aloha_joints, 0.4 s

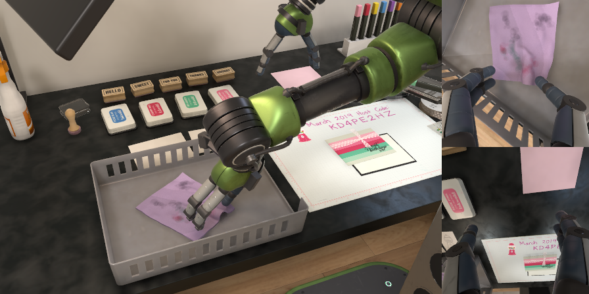R joints -30 12 80 36 -71 115, 482 86 100, 2 2 -100, -2 -100 -2, 126, tips 0 -75 146, 12 74 147, -12 74 147. L joints 93 -31 110 25 -99 17, 145 401 43, 18 33 -93, 47 -85 -21, 66, tips 0 42 145, 12 -41 147, -12 -41 146. Torso joints 706. Camera -361 566 623, 73 -26 -63, -34 -94 0
[1.626, -0.543, 1.922, 0.443, -1.727, 0.297, 0.53, 0.000, 0.042, 0.145, 0.012, -0.041, 0.147, -0.012, -0.041, 0.146, -0.531, 0.214, 1.388, 0.624, -1.236, 2.015, 1.00, 0.000, -0.075, 0.146, 0.012, 0.074, 0.147, -0.012, 0.074, 0.147, 0.706]

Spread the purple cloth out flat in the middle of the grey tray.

[1.653, -0.540, 1.883, 0.430, -1.705, 0.259, 0.52, 0.000, 0.042, 0.145, 0.012, -0.041, 0.146, -0.012, -0.042, 0.146, -0.531, 0.214, 1.388, 0.624, -1.235, 2.015, 1.00, 0.000, -0.075, 0.146, 0.012, 0.074, 0.147, -0.012, 0.074, 0.147, 0.706]
